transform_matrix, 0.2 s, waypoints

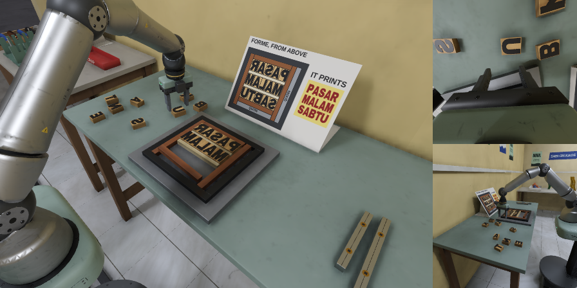R 617 193 75, 0 5 -100, 97 -25 -2, 62. Base. Camera 112 -468 587, 56 51 -66, 67 -74 -1
matrix: 0.247 0.969 -0.004 0.617 0.968 -0.246 0.052 0.193 0.049 -0.017 -0.999 0.075; gripper: 0.062
base: 0.000 0.000 0.000

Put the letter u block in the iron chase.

matrix: 0.249 0.968 0.002 0.639 0.967 -0.249 0.050 0.225 0.049 -0.010 -0.999 0.069
